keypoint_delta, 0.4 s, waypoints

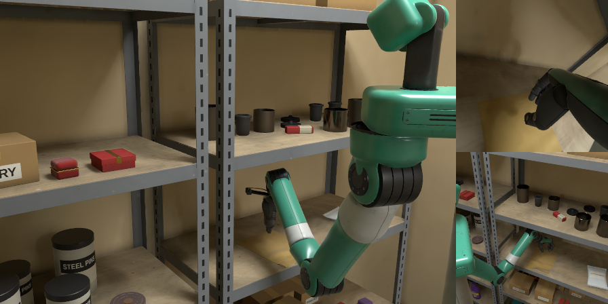R 160 654 1522, 0 100 7, 9 -7 99, 33, tips 21 31 153, 30 85 154, 5 85 154. Camera 723, 0 24 97, 100 -1 0

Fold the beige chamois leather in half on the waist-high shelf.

R479517523486497485517503488t500500500m500500500
